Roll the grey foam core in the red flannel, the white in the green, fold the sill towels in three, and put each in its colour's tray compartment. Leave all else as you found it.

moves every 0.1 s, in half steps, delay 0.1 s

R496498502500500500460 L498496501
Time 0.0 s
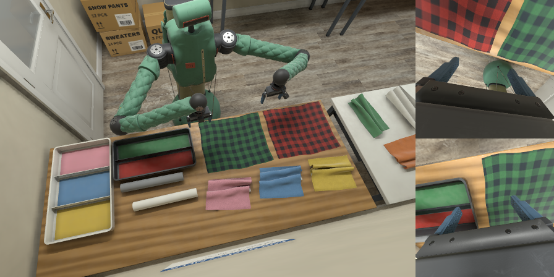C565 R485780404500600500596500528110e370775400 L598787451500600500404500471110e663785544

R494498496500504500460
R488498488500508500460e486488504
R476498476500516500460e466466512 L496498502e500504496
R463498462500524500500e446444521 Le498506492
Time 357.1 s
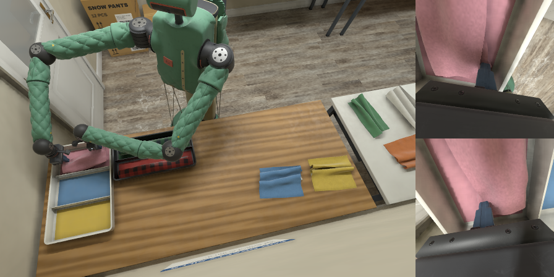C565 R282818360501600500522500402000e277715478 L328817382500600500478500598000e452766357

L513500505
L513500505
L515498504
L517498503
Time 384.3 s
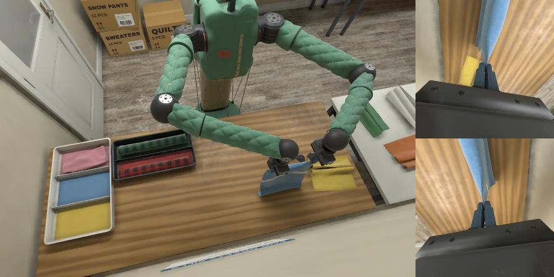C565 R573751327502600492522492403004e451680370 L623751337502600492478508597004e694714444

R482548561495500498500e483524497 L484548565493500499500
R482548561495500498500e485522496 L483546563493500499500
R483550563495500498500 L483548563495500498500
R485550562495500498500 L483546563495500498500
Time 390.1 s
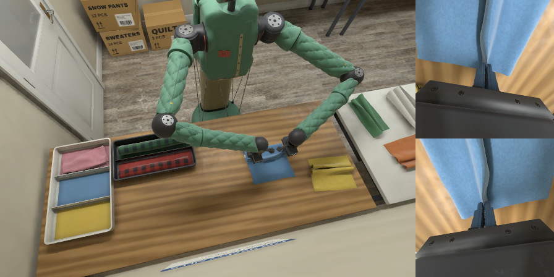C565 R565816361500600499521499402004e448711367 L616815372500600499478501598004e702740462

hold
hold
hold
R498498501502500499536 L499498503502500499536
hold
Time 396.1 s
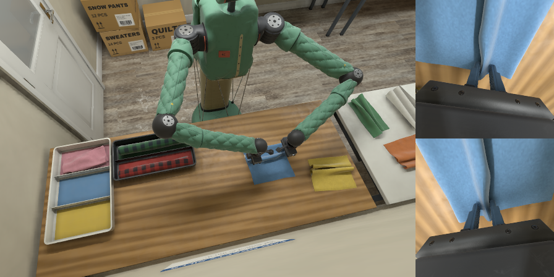C565 R565818360500600500521500402022e448712367 L616817371500600499478501598019e702742461

R498496501500500500495 L498498501500500500495
R498498501500500500495 L496496502500500500495
R498498501500500500495 L498496501500500500496
R497498504500500500496 L499496503500500500497
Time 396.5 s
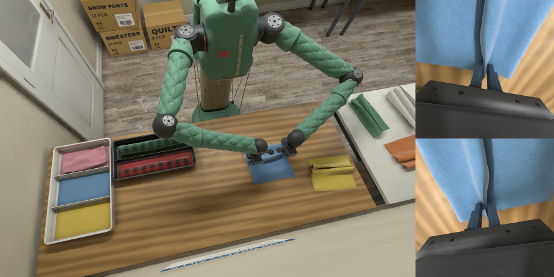C565 R565818360500600500521500402012e448712366 L616817371500600499478501598010e702742461

R497496504498500501497 L499496503500500500497
R498496501498500501497
L498498501500500500497
R498498501500500500497 L498498501
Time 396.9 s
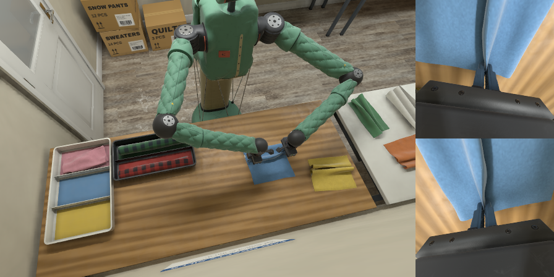C565 R565818360500600499521499402005e449711366 L616817371500600499478501598004e702742461

hold
L496496502499500498505
hold
hold
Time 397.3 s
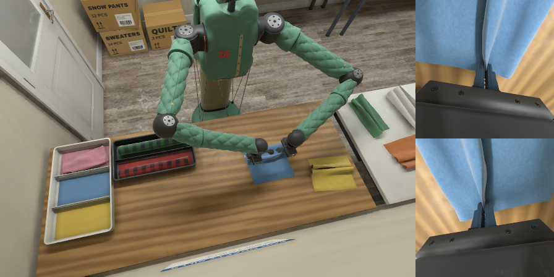C565 R565818360500600500521500402004e449711366 L616817371500600499478501598004e702742461

R498498501499500498505
hold
hold
R497496504
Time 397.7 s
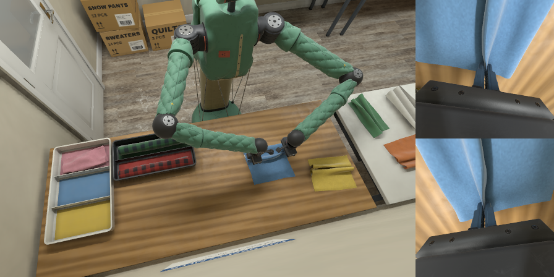C565 R565818360500600499521499402004e448712366 L616817371500600499478501598005e702742461

hold
hold
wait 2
R497492504 L498490505498500501500
R497484508496500500500 L497484508496500500500
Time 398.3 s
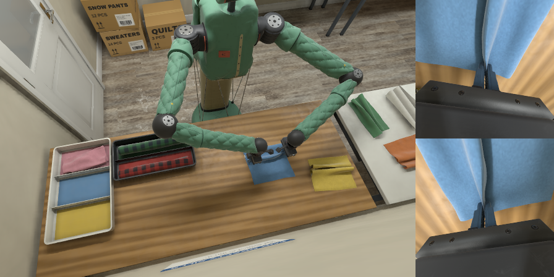C565 R565818360500600499521499402004e448711366 L616817371500600499478501598005e702742461

R496472515490500498500 L495474513490498498500
R495466522488500497500 L491468519488500497500
R491464528485500496500 L491464528485500496500
R490468536485500496500 L492464535485500496500
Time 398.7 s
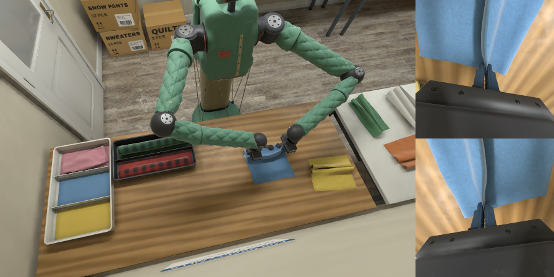C565 R564812364502600491521491403004e446707367 L615811375502600491478509597005e704740466

R490470540485500496500 L491468537485500496500
R490474536483500497500 L492474535485500496500
R494488520480500496500e511488499 L496488520480500496500
R498504501478500495500 L498502501478500495500
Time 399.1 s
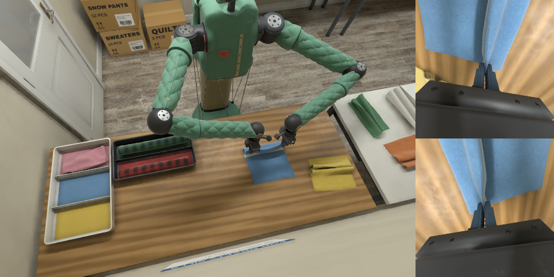C565 R562807371504598481521480404004e445703367 L614806381504598481478520596005e707738470

R502510490480500496500 L501512488480500496500
R501510488488500497500 L501512488488500497500
R501504493 L500504491493500499500
R499500498497500499500
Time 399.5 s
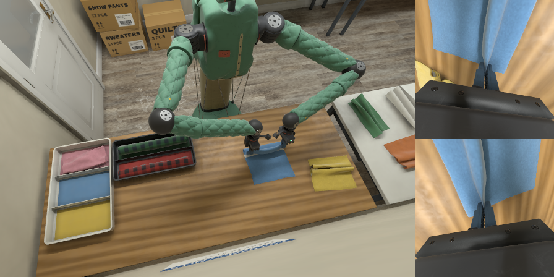C565 R563810368507595470520469407004e446703367 L614809379507595470479531593005e708740473

hold
hold
hold
hold
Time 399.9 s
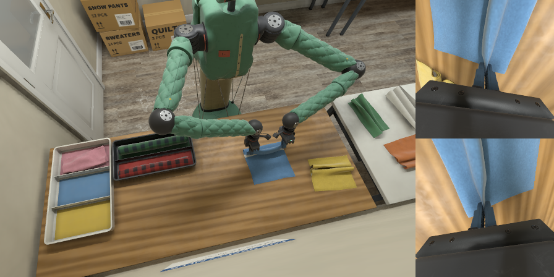C565 R563810369507595470520469407004e446703367 L614809379507595469479532593005e708740473

R498498501500500500540 L498498501500500500540
R496498502500500500540 L498496501500500500540
R496496502500500500538 L497496504500500500540
L497496504499500498527
hold
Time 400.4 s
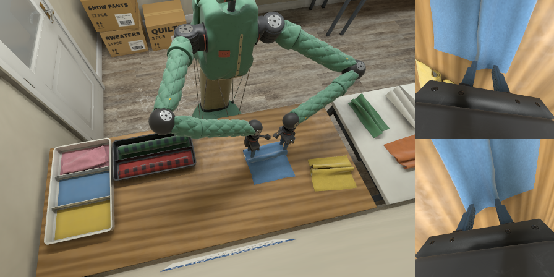C565 R563810368507595470520469407050e446703367 L614809379506595469479531593044e708740473

L498498501500500500500
hold
hold
hold
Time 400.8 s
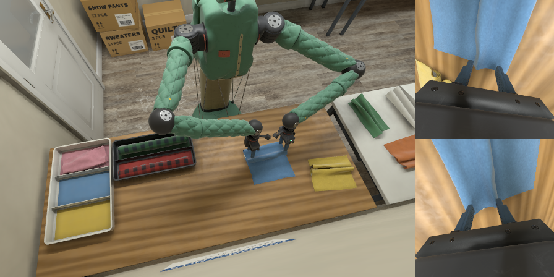C565 R563810368507595470520469407050e446703367 L614809379507595469479531593050e708740473

R501492493503500501495 L499490494504500500495
R502484481507500501500 L502482481507500501500
R507476464514500502500 L507474464512500503495
R509472447517500503495 L511472448517500503500
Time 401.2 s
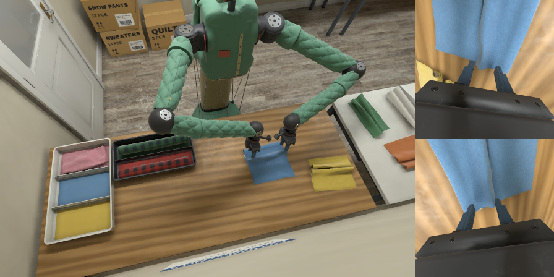C565 R564808366506596473520472406045e446702367 L615807376506596473479528594040e707739472

R514476431520500504500 L511476433520500504496e474486439
R516482422520500504496 L512480422520500504500
R518486416517500503500 L515484418520500504500
R516486415517500503500e537518494 L516488422517500503500
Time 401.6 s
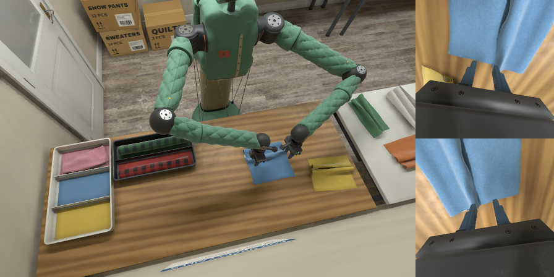C565 R567804351503599487521486403036e447702367 L618803362503599486478514597037e703736462

R515486423517500503500 L516488426514500502500
R512488435512500503500 L513488434512500503500
R508490450510500502500 L510488447510500502500
R504490467 L505492464507500501500
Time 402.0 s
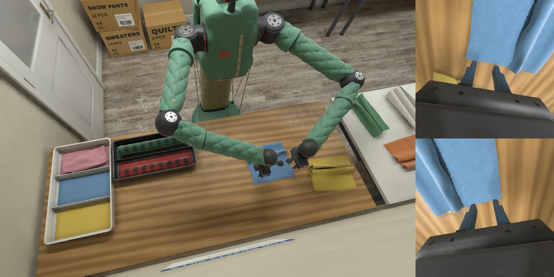C565 R571802335500600499521499402036e454705366 L622801346500600498478502598037e695736449

R501492484502500499500 L501494484
hold
hold
hold
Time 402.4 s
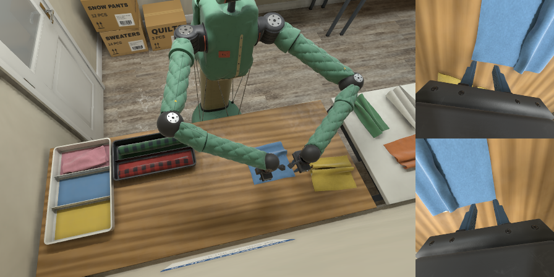C565 R571801332500600500521500402036e455705366 L622801343500600500478500598037e694736447

R498500510500500500464 L493500510500500500464
R499502521 L487502519
R500504538 L478504532
R500506553 L472506544e501506502
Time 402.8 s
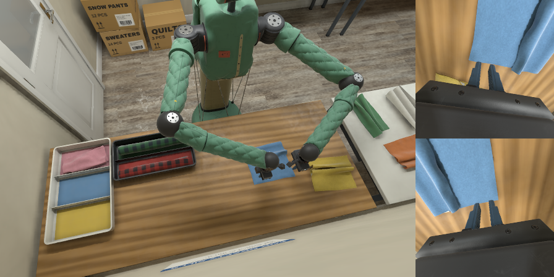C565 R571802335500600500521500402009e455705366 L621802346500600500478500598007e694736448

R501510564e506508499 L467508553
R500510566 L465510558
R501510568 L464514561
R500516566 L468518559
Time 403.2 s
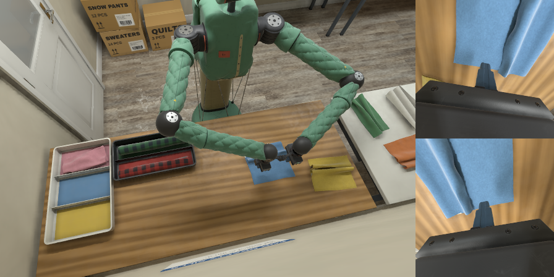C565 R572804347500600499521499402000e454705366 L614804356500600499478501598000e696736451

R499522560 L474522552
R496526548 L481528544
R495526536 L487526535
R493520523 L491516524
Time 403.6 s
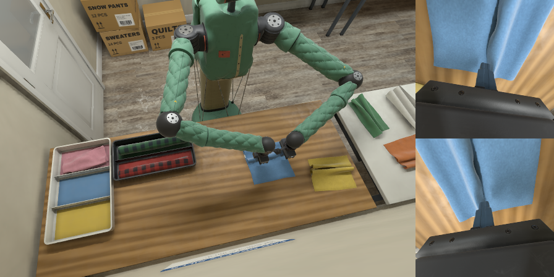C565 R572810359500600499521499402000e454707366 L610810367500600499478501598000e698740455

R493508514 L495506513
hold
hold
hold
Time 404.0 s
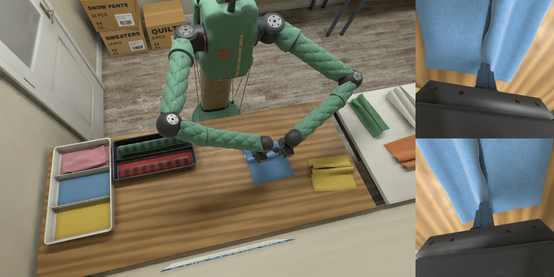C565 R571812361500600500521500402000e453708366 L609812369500600500478500598000e699741456

R499500503 L498500501
R497506504 L497502504
R496512506 L497506508
R494514511 L497510512
R494514516e513512499 L494514516
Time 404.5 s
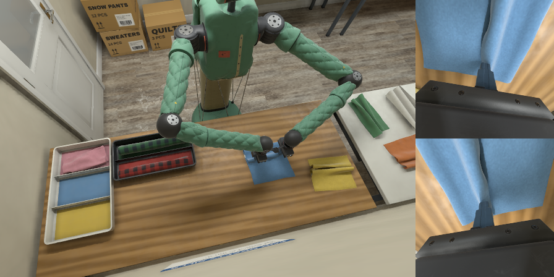C565 R571814361500600500521500402000e453709366 L609813369500600500478500598000e699741456

R495514518 L493514519
R496512520 L492510521
R494512525 L494508525
R493506528 L492504526
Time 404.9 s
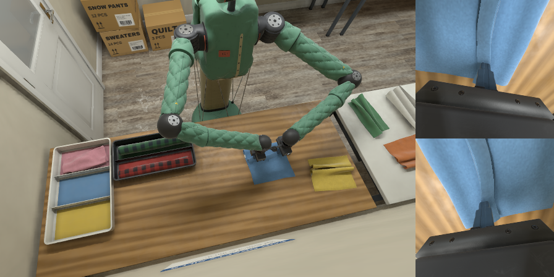C565 R570817365500600500521500402000e454710366 L608816373500600500478500598000e699742458

R491502528 L493502528
R493498528 L492500526
R494498525 L493498523
R496498520 L495496518
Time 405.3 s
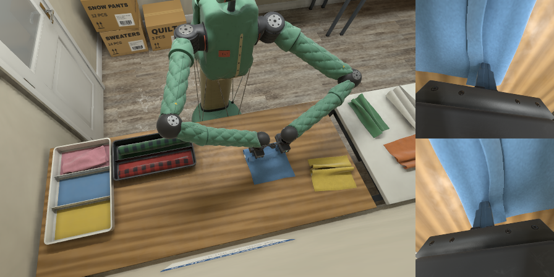C565 R569818370500600500521500402000e453711366 L607817378500600499478501598000e700743460

R495498513 L496496515
hold
hold
hold
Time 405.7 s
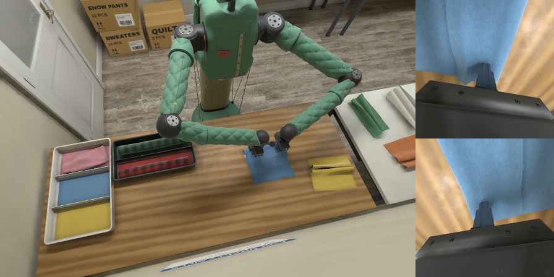C565 R569818372500600500521500402000e453711366 L607817380500600500478500598000e701743461

R498494501 L500492500
R498488501 L504484498
R498478501 L508476494
R499472498 L513472490
R497472488 L518474483
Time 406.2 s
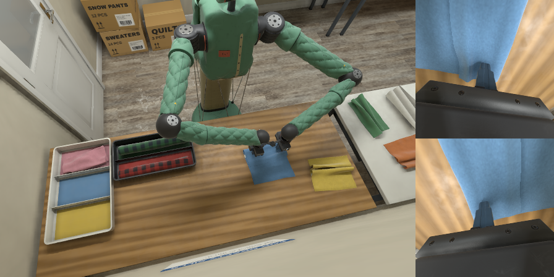C565 R569816372500600500521500402000e453710366 L608815380500600500478500598000e701742462

R495476480 L522480476e499488489
R492482473e498496501 L523494474
R492486468e500496500 L521504475
R493486470 L515518484
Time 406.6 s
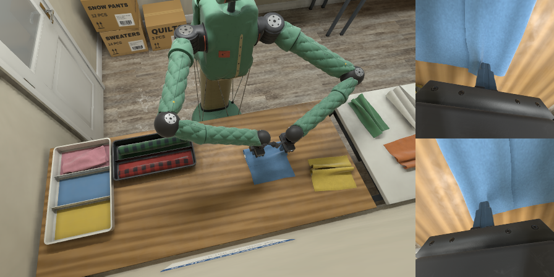C565 R568812368500600500521500402000e451708366 L612812375500600500478500598000e702740461

R493486477 L504526494
R492492484 L498528501
R496490486 L498516501
hold
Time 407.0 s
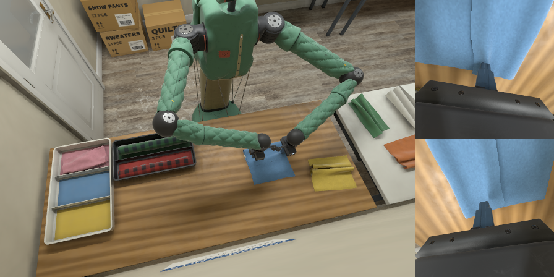C565 R567810363500600500521500402000e450706366 L615817372500600500478500598000e702741461

hold
hold
R495496498500500500536 L500486500499500498536
R490496493 L502472495
